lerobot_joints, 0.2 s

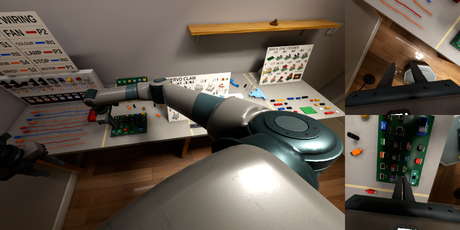R joints 68 1 -84 64 68 -85 -3, 653 69 34, 0 0 -100, -91 42 0, 4. L joints 98 61 -119 118 -98 69 73, 504 355 127, 0 0 -100, 27 -96 0, 50. Torso joints 781. Base. Head -33 54. Camera 116 -38 696, 49 -32 -81, -55 -84 0
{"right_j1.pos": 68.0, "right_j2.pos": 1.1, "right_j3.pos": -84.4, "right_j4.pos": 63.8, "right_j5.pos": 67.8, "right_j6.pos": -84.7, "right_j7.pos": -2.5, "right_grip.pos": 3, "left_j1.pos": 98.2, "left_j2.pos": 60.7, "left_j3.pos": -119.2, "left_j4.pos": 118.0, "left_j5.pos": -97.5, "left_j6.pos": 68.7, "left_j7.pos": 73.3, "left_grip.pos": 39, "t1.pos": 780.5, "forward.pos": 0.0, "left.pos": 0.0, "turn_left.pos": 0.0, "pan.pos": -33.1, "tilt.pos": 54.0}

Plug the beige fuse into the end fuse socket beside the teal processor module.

{"right_j1.pos": 67.2, "right_j2.pos": 0.6, "right_j3.pos": -84.7, "right_j4.pos": 62.2, "right_j5.pos": 67.5, "right_j6.pos": -83.8, "right_j7.pos": -3.3, "right_grip.pos": 0, "left_j1.pos": 98.2, "left_j2.pos": 60.6, "left_j3.pos": -119.2, "left_j4.pos": 117.7, "left_j5.pos": -97.3, "left_j6.pos": 68.6, "left_j7.pos": 73.0, "left_grip.pos": 39, "t1.pos": 780.0, "forward.pos": -0.2, "left.pos": 0.1, "turn_left.pos": 0.0, "pan.pos": -33.1, "tilt.pos": 54.0}
